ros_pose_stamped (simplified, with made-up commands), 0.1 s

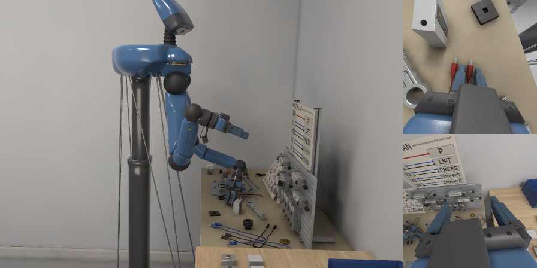R 378 -468 507, 92 13 -37, 14 -99 0, 94. L 381 63 19, -25 -49 -84, -89 46 0, 24. Base. Camera 209 -2123 785, 0 99 -17, 100 1 3
right_pose: {position: {x: 0.3776, y: -0.4683, z: 0.5075}, orientation: {x: -0.827, y: -0.058, z: -0.558, w: 0.037}}
right_gripper: {position: 0.0940}
left_pose: {position: {x: 0.3808, y: 0.0635, z: 0.0186}, orientation: {x: 0.496, y: -0.820, z: 0.149, w: 0.244}}
left_gripper: {position: 0.0235}
base: {forward: 0.0000, left: 0.0000, turn_left: 0.000}

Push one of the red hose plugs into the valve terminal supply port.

right_pose: {position: {x: 0.3775, y: -0.4684, z: 0.5074}, orientation: {x: -0.827, y: -0.058, z: -0.558, w: 0.037}}
left_pose: {position: {x: 0.3800, y: 0.0637, z: 0.0184}, orientation: {x: 0.496, y: -0.820, z: 0.149, w: 0.244}}
left_gripper: {position: 0.0000}
base: {forward: 0.0001, left: -0.0001, turn_left: 0.000}
